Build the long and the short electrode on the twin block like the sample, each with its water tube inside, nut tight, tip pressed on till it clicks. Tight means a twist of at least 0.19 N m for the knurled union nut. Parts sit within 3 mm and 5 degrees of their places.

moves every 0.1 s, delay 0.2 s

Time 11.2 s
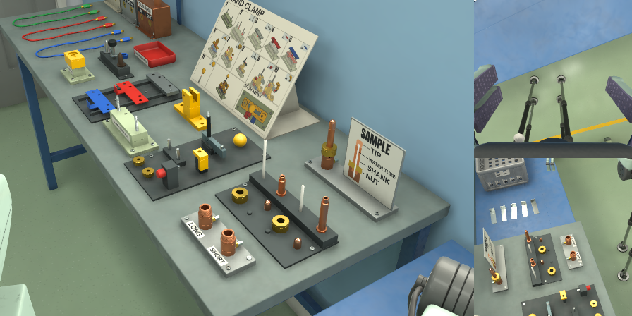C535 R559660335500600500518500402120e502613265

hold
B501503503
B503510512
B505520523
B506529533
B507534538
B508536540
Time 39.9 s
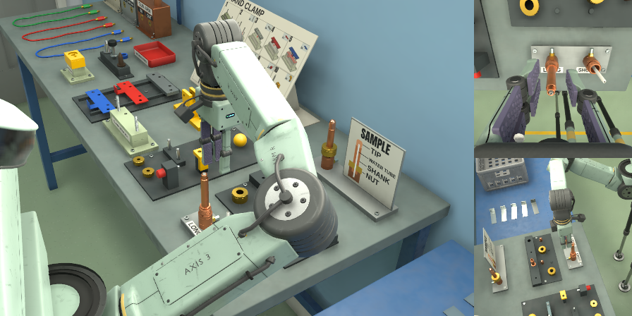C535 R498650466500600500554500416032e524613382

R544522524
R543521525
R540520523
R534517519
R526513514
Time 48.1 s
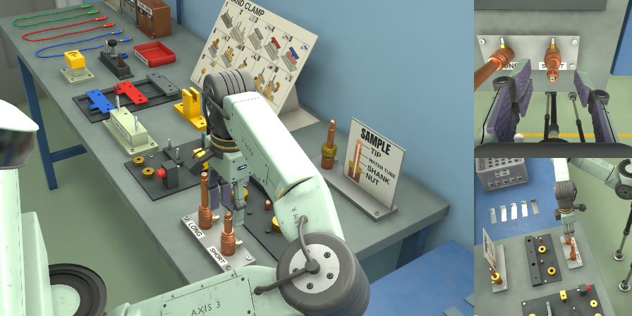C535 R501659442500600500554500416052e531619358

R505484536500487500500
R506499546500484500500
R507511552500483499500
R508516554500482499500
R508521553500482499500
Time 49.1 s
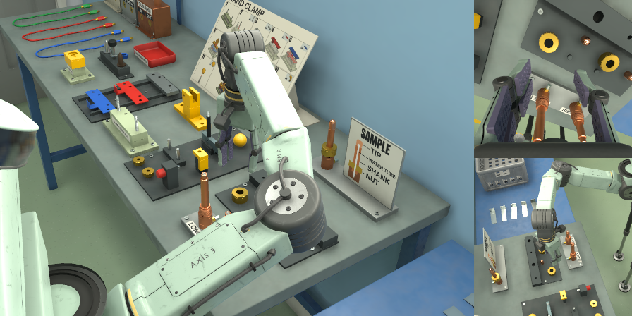C535 R506662481500600499588500453052e524623395

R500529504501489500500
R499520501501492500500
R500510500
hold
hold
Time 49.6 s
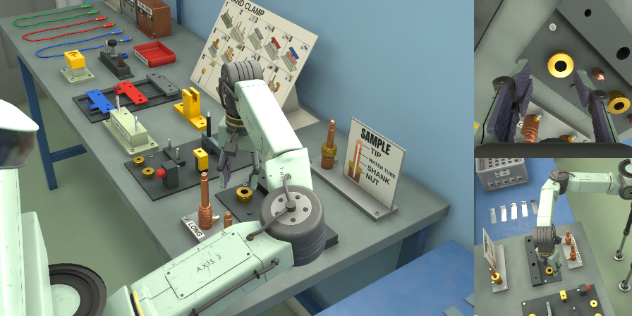C535 R507678485500600500596500473052e526633399

hold
R509500501500516500493
R518500502500532500500
R521500503500541500500
R516500503500538500500
R509500501500524500500
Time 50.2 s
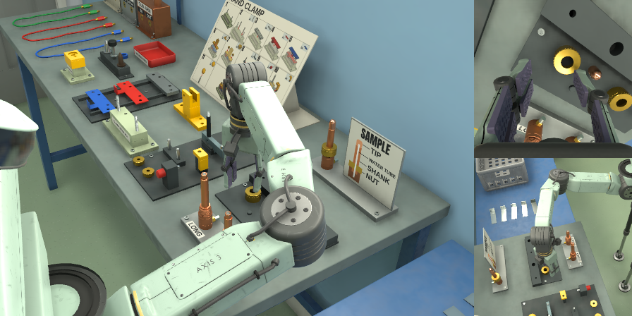C535 R510678486500600500588500453048e526633398

hold
R500500500
Re499496500
hold
hold
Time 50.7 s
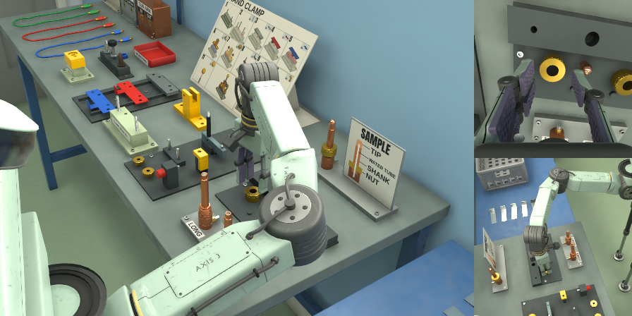C535 R515678486500600500566500425045e526631398

R500507500
R500513500
R501516500
R501515500
R500512500
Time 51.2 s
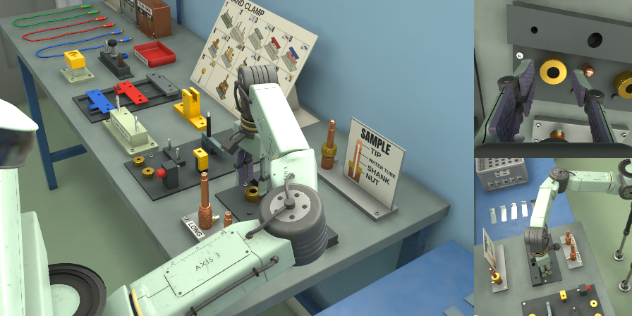C535 R515681486500600500566500425045e527633398

R499508500
R500504500
hold
R500500500
hold
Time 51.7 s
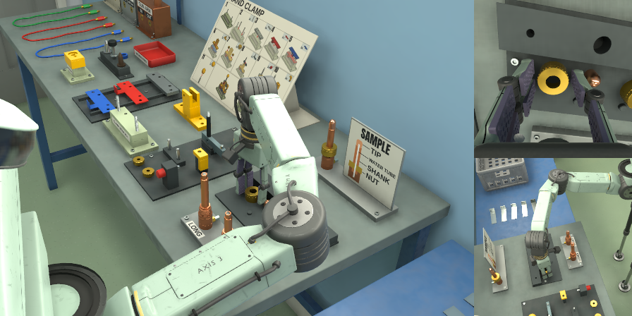C535 R515686486500600500566500425045e527635397

hold
hold
R500500500500500500460
R500500500500500500460
R500500500500500500460
R500500500500500500460
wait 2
